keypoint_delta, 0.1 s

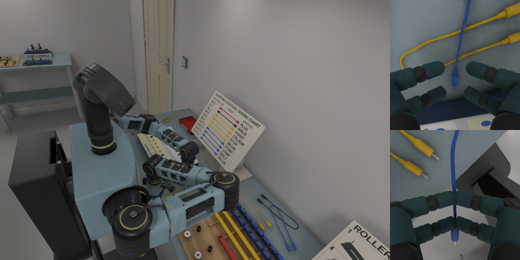R -106 804 565, 0 100 0, -28 0 -96, 0, tips 19 -6 109, 19 5 109, -19 6 108, -19 -6 108. L 26 818 682, -2 100 0, -97 -2 -25, 22, tips 19 19 109, 19 -19 108, -19 -19 108, -19 19 108. Base. Camera 862, 5 58 81, 100 -9 0

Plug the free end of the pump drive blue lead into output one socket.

R500500500t500506495i500491492m500492494r500508494 L496513499508500503496499496t500496497i500507496m500507496r500493496
